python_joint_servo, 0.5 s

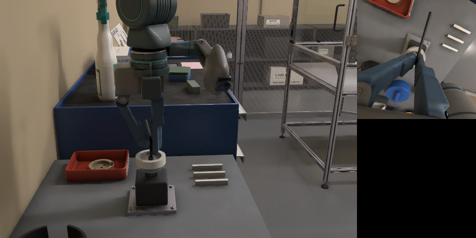R joints 27 34 103 -1 43 -136, 516 -253 122, 0 -1 -100, -95 -32 0, 4. Torso joints 228. Camera 354 342 392, 17 -92 -34, -98 -18 0
arm.servo_j([0.478, 0.592, 1.799, -0.009, 0.745, -2.369])
arm.gripper.move(0.004)
torso.move(0.228)

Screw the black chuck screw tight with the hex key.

arm.servo_j([0.478, 0.603, 1.801, -0.010, 0.733, -2.367])
arm.gripper.move(0.000)
